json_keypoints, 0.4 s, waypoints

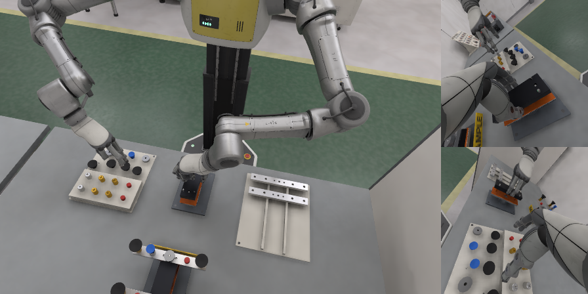R 540 -289 132, 0 0 -100, 37 93 0, 104, tips 9 -10 133, 26 112 135, 6 113 135, -11 43 72. L 550 1 101, 0 0 -100, -1 100 0, 44, tips 14 -21 134, 26 -81 135, 6 -81 136, -11 -47 60. Base. Camera 968 137 860, -59 -8 -80, -20 98 5
{"right": {"points": [541.0, -289.4, 252.3, 517.3, -346.4, 132.2, 563.6, -231.6, 132.4], "thumb": [8.7, -10.1, 133.0], "index": [25.9, 112.2, 134.9], "middle": [6.5, 112.8, 135.3], "ring": [-11.1, 43.3, 71.9]}, "left": {"points": [550.2, 0.5, 220.8, 549.7, 33.0, 100.9, 550.2, -30.9, 100.6], "thumb": [13.7, -20.5, 133.8], "index": [26.0, -80.5, 135.3], "middle": [6.4, -80.7, 135.6], "ring": [-11.1, -46.9, 60.2]}, "base": [0.0, 0.0, 0.000]}

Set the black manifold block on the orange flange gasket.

{"right": {"points": [540.7, -289.2, 252.4, 517.1, -346.4, 132.4, 563.4, -231.7, 132.4], "thumb": [8.8, -9.9, 133.1], "middle": [6.5, 112.7, 135.4], "ring": [-11.2, 43.3, 71.8]}, "left": {"points": [550.8, 1.2, 219.8, 550.3, 26.4, 99.9, 550.7, -23.0, 99.7], "thumb": [16.7, -52.7, 124.8], "index": [24.3, -63.7, 131.4], "middle": [5.8, -64.0, 130.6], "ring": [-11.0, -46.3, 60.3]}, "base": [0.0, 0.1, 0.000]}
